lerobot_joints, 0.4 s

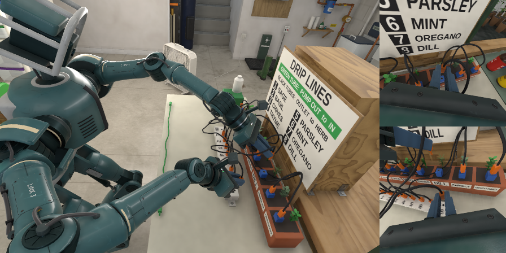R joints 110 52 -116 104 -122 32 52, 614 -192 908, 76 32 -57, 39 -92 1, 11. L joints 108 -12 -116 42 -87 37 39, 705 -136 978, 74 -35 -58, -43 -90 -1, 11. Torso joints 250. Base. Camera 429 -582 1435, 4 77 -64, 100 -1 6
{"right_j1.pos": 110.3, "right_j2.pos": 52.2, "right_j3.pos": -116.3, "right_j4.pos": 104.2, "right_j5.pos": -122.1, "right_j6.pos": 32.0, "right_j7.pos": 51.8, "right_grip.pos": 10, "left_j1.pos": 108.5, "left_j2.pos": -11.8, "left_j3.pos": -115.8, "left_j4.pos": 41.7, "left_j5.pos": -87.3, "left_j6.pos": 36.8, "left_j7.pos": 38.7, "left_grip.pos": 10, "t1.pos": 249.9, "forward.pos": 0.0, "left.pos": 0.0, "turn_left.pos": 0.0}

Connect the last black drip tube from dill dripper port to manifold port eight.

{"right_j1.pos": 107.8, "right_j2.pos": 52.2, "right_j3.pos": -116.1, "right_j4.pos": 104.4, "right_j5.pos": -126.9, "right_j6.pos": 31.3, "right_j7.pos": 55.6, "right_grip.pos": 0, "left_j1.pos": 107.2, "left_j2.pos": -11.3, "left_j3.pos": -118.2, "left_j4.pos": 43.9, "left_j5.pos": -90.4, "left_j6.pos": 33.7, "left_j7.pos": 43.5, "left_grip.pos": 0, "t1.pos": 248.7, "forward.pos": 0.0, "left.pos": 0.0, "turn_left.pos": 0.0}
